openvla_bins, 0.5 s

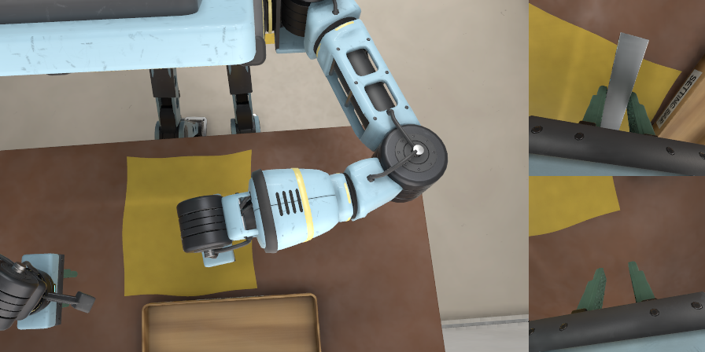R -351 200 789, 0 20 98, 4 98 -20, 34. L -81 110 819, 1 21 98, 21 96 -20, 30. Base. Camera 893, 0 -20 -98

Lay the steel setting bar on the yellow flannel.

128 128 128 128 128 128 79 71 134 145 127 134 159 0 128 128 128
